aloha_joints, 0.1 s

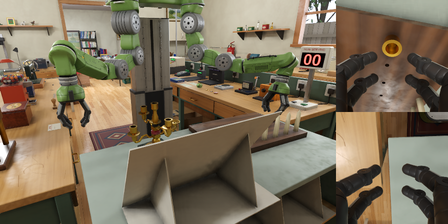R joints 47 -12 73 53 118 150 -19, 372 -508 1030, 0 0 -100, 0 100 0, 29, tips 18 -23 147, 18 22 147, -18 22 147, -18 -22 147. L joints 33 14 48 36 61 -132 -157, 517 418 962, 2 -24 -97, 100 10 0, 42, tips 18 29 146, 18 -29 147, -18 -29 147, -18 29 147. Torso joints 817. Base. Camera 1176 -513 1321, -85 42 -33, 45 89 -2
[0.580, 0.245, 0.840, 0.632, 1.070, -2.306, -2.732, 0.33, 0.018, 0.029, 0.146, 0.018, -0.029, 0.147, -0.018, -0.029, 0.147, -0.018, 0.029, 0.147, 0.819, -0.205, 1.270, 0.920, 2.057, 2.624, -0.332, 0.23, 0.018, -0.023, 0.147, 0.018, 0.022, 0.147, -0.018, 0.022, 0.147, -0.018, -0.022, 0.147, 0.817, 0.000, 0.000, 0.000]

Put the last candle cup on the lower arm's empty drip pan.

[0.581, 0.266, 0.763, 0.643, 1.022, -2.237, -2.788, 0.33, 0.018, 0.029, 0.146, 0.018, -0.029, 0.147, -0.018, -0.029, 0.146, -0.018, 0.029, 0.147, 0.819, -0.205, 1.269, 0.920, 2.057, 2.624, -0.332, 0.23, 0.018, -0.023, 0.146, 0.018, 0.023, 0.147, -0.018, 0.023, 0.147, -0.018, -0.023, 0.147, 0.817, 0.000, 0.000, 0.000]
